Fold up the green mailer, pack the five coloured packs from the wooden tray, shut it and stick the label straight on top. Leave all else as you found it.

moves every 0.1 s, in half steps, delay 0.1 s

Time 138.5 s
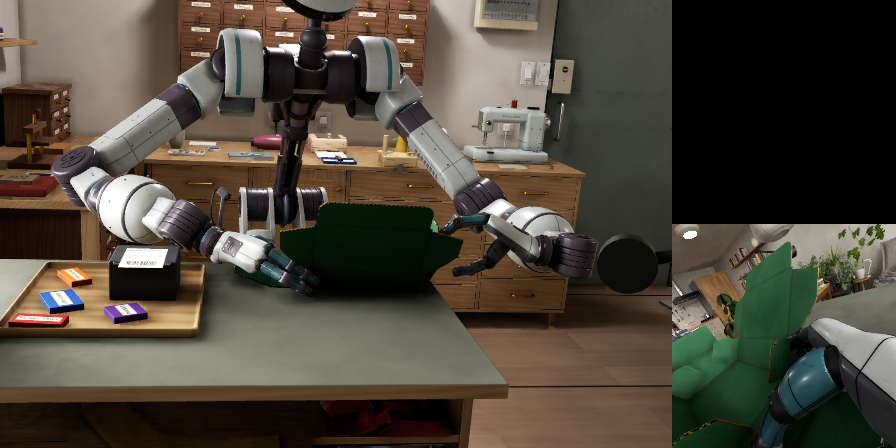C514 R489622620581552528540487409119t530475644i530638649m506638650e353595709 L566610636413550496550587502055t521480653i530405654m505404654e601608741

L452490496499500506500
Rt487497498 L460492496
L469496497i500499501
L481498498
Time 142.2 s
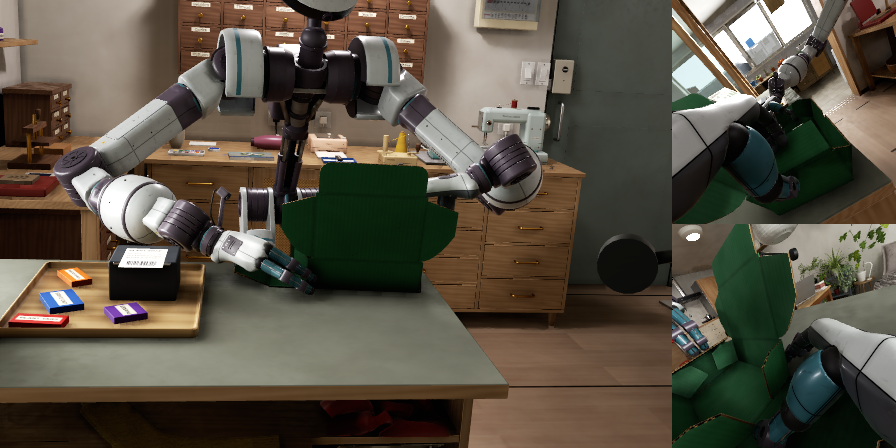C514 R489622621581552527539485409112t531491649i530608655m506638650e354596709 L547602636468595498595532505050t521479653i529407653m506410653e611593736

Ri501482499 L479572496i501496503m500483505
R498508492502500500500i500484499 L500508490502500500500t500499500i501496503
R498508492 Lm499483504
Ri499505500
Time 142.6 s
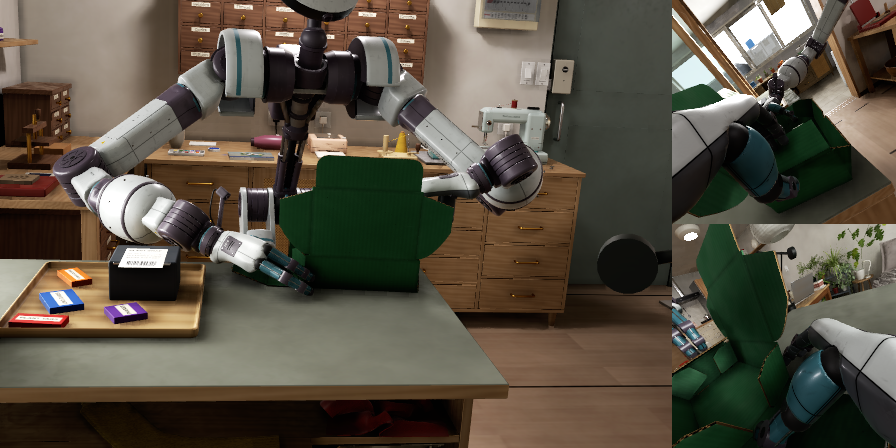C514 R488622620581551528539488409106t530491649i531597655m506638650e353596709 L547602634465594499594535505059t521479653i530403656m506396657e610594736

Ri498515499 Li500502499m499497500
Ri497517499 Lm499501500
Rt492490499i499507499 Lm500503500
Rt493484497i501497500 Lm500505499
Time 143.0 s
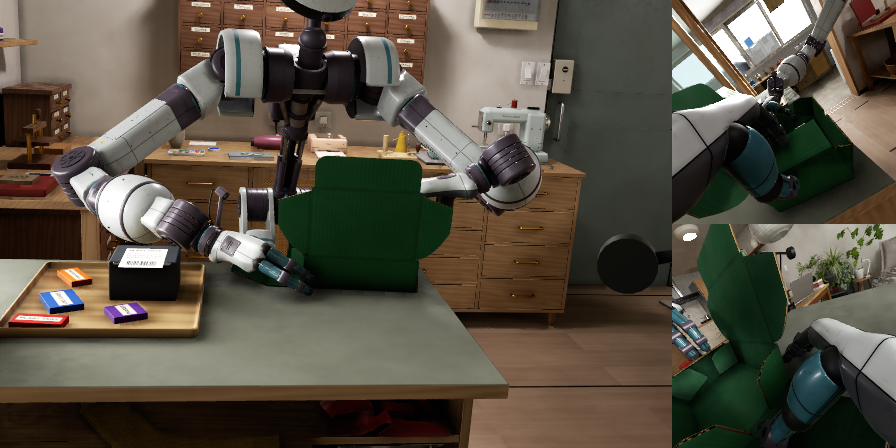C514 R488621620581551528539487409113t528492650i528612654m506638650e353596709 L547602635468595498595532505058t521479653i530405655m505395657e610593736

Rt491484496i502494501 Lm501507499
Rt488482494i501495501 Lm500509498
Rt486487494 Lm501510498
Rt485490495 Lm501509498
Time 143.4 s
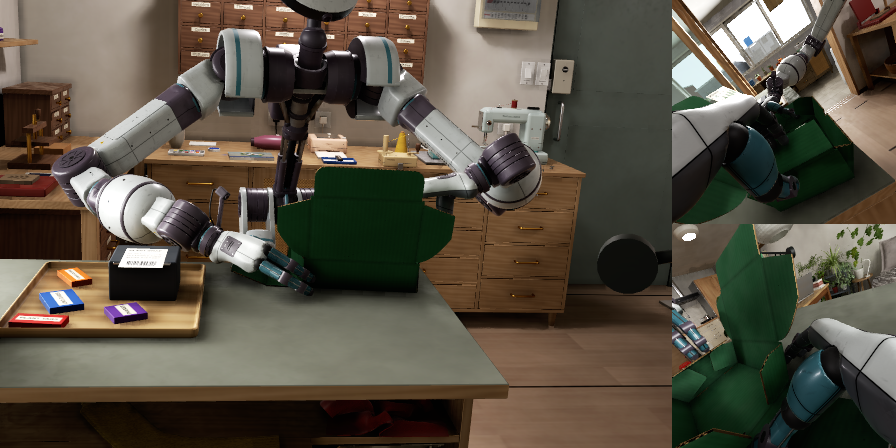C514 R489621620581551528539487409119t527475647i530606655m506638650e353595709 L547602635468595498595532505054t521479653i530405655m505402655e611593736

Rt485492495i500499500 Li500500499m500506499
Rt487492495 L500506498500500500500m500502499
Li499502499m500499500
hold
